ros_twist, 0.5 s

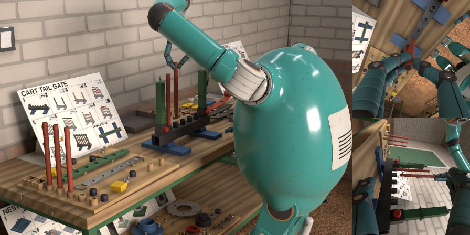R 287 -174 962, 23 95 21, -24 -16 96, 126, tips 0 -75 146, 12 74 147, -12 74 147. L 434 16 1176, 5 3 -100, -85 -52 -5, 2, tips 0 9 144, 12 -7 146, -12 -12 146. Base. Camera -721 1568 1523, 58 -77 -28, -80 -60 -1

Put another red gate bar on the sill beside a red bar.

right_twist: {linear: {x: 0.000, y: 0.000, z: 0.000}, angular: {x: 0.00, y: 0.00, z: 0.00}}
right_gripper: {position: 0.126}
right_thumb: {thumb_x: 0.000, thumb_y: 0.000, thumb_z: 0.000}
right_index: {index_x: 0.000, index_y: 0.000, index_z: 0.000}
right_middle: {middle_x: 0.000, middle_y: 0.000, middle_z: 0.000}
left_twist: {linear: {x: 0.002, y: 0.001, z: -0.016}, angular: {x: 0.01, y: -0.02, z: 0.00}}
left_gripper: {position: 0.000}
left_thumb: {thumb_x: 0.000, thumb_y: 0.000, thumb_z: 0.000}
left_index: {index_x: 0.000, index_y: 0.000, index_z: 0.000}
left_middle: {middle_x: 0.000, middle_y: 0.000, middle_z: 0.000}
cmd_vel: {linear: {x: 0.000, y: 0.000}, angular: {z: 0.000}}
